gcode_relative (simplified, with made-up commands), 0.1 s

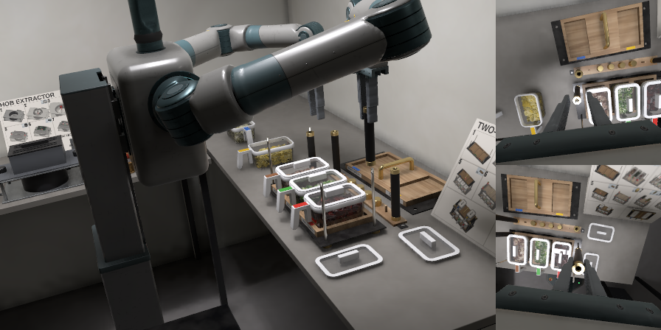R 557 -103 346, 0 0 -100, -1 -100 0, 26. L 590 290 240, 1 0 -100, 0 -100 0, 42. Base. Camera -117 -1295 820, 25 89 -39, 94 -32 -12

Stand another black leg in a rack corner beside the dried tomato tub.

T1 G91 G1 X0.4 Y-0.1 Z-0.2 A0.0 B0.0 C0.0 S0.5
T2 G91 G1 X8.2 Y-2.1 Z-9.8
